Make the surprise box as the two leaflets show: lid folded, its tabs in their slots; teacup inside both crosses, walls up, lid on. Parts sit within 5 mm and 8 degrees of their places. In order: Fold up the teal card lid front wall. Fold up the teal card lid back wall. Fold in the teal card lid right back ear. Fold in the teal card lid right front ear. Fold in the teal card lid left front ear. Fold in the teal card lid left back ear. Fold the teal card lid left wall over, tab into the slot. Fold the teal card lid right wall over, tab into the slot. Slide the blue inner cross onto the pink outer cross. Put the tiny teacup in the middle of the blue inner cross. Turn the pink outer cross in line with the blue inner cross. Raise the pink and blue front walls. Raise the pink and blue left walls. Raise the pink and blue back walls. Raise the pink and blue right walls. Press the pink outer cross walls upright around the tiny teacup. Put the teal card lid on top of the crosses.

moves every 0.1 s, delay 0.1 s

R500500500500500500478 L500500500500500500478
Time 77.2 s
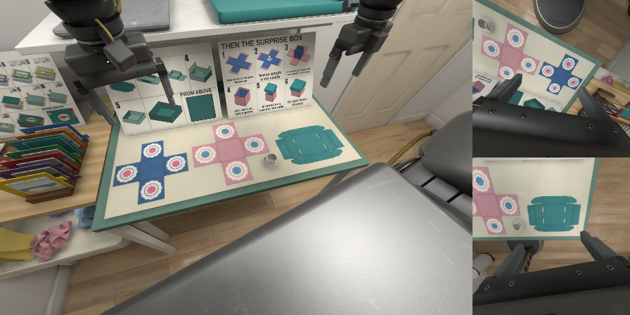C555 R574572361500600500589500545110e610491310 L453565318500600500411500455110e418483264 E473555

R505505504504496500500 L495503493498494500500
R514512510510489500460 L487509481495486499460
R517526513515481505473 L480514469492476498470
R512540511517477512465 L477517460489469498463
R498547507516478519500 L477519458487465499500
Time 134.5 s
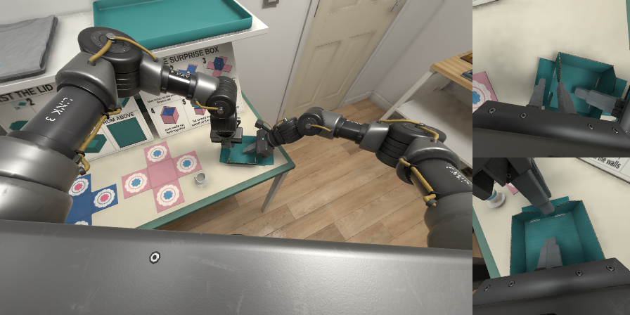C559 R510658348428569505506500600000e606590308 L493649352502597526600500494024e438553334 E503559

L490508502
L496514501
L500511501
L501504502
L501493504
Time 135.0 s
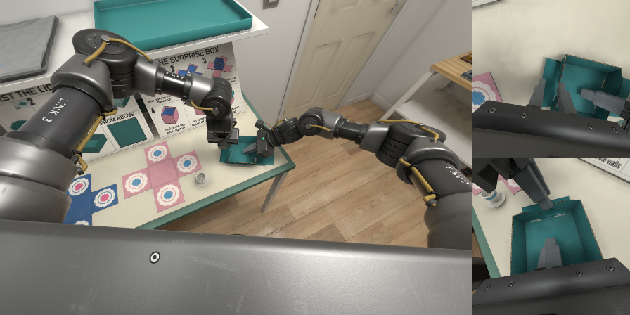C559 R510658348428569505506500600000e606590309 L490652352502597525600500494024e436555334 E503559

L501483504
L500485502
L500494500
hold
R502509499
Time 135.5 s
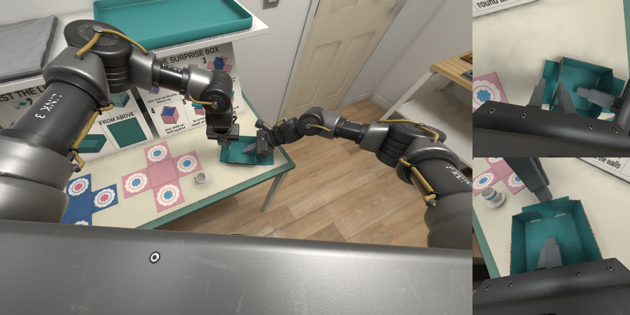C559 R510658348428569505506500600000e606590308 L491647352502597526600500494024e436551334 E503559

hold
L501500499499493499518
L502498496497482498500
L503497493495472496537
Re498502500 L505498491495469496500e511496500
L505500490495469496532e513492499
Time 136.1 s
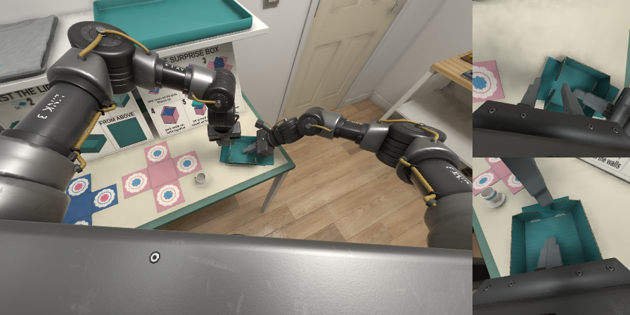C559 R510658348428569504506500600000e606590308 L491646349499598521598496522056e439552334 E503559

L505501490495469496500e509496500
Re497501501 L505502490495468495500e504503500
Re499501501 L505502490495469495500e505499500
L505503490494469496500e504500500
L505503490494469496500e501504501
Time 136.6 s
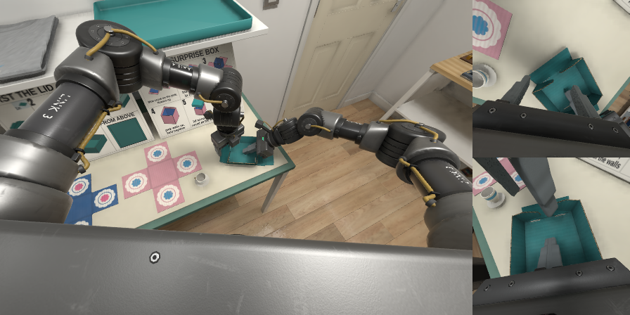C559 R510658348428569504506500600000e606590308 L494646344498599513575493566081e442551334 E503559

L506503490495469496500
L506503491495469496500
L505505491495469495500
L504507493495469495500
L503513495496475496500
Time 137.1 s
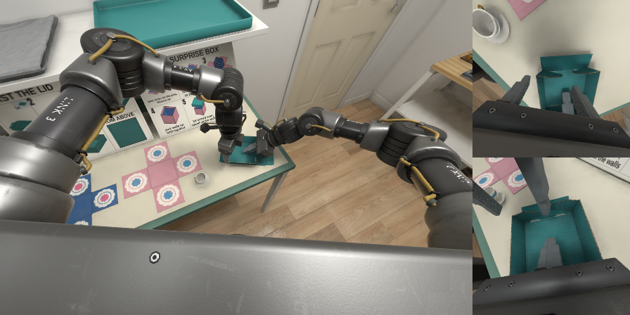C559 R510658348428569505506500600000e606590309 L497648339502600502523497597081e440557334 E503559

L501521499497487498500
L500525501
L500524501
L500519501
L500512501
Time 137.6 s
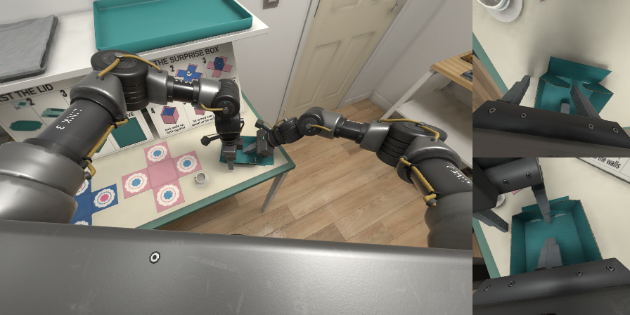C559 R510658348428569504506500600000e606590308 L497657338504600499506500600081e440564333 E503559

L498506501
L497502501
L495502501
L493502501
L493501501
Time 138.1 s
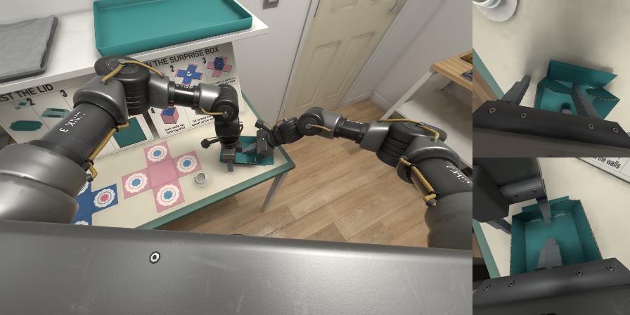C559 R510658348428569505506500600000e606590309 L496660338504600500507500600081e438566333 E503559

L495499501
L497497501
L497495501
L496493501500499501500e499492501
L496492501e498491501
